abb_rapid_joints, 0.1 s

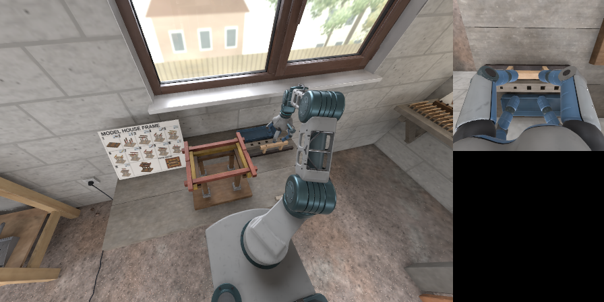R joints 64 -43 39 84 0 56 -66, 554 -311 165, 0 0 -100, 71 71 0, 61, tips 0 -40 158, 40 0 157, 0 40 157, -40 0 158. Torso joints 583. Base. Head -14 52. Camera 13 144 829, 60 -15 -78, -25 -97 0
MoveAbsJ [64.3,-43.3,39.3,84.4,-0.3,56.5,-65.8], vmax, fine, tool0;
g_MoveTo 61.3;
Set_thumb [0.0,-40.0,157.6];
Set_index [39.5,0.0,157.2];
Set_middle [0.0,40.3,157.3];
Set_ring [-40.3,0.0,157.6];
Set_torso [583.1];
Set_base [0.0,0.0,0.0];
Set_head [-14.4,51.7];

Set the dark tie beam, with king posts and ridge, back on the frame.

MoveAbsJ [65.5,-44.7,44.2,83.8,-0.1,52.1,-65.4], vmax, fine, tool0;
g_MoveTo 61.2;
Set_thumb [0.0,-40.6,157.5];
Set_index [39.4,0.0,157.3];
Set_middle [0.0,40.2,157.3];
Set_ring [-40.2,0.0,157.7];
Set_torso [581.0];
Set_base [0.1,0.0,0.0];
Set_head [-14.5,51.6];
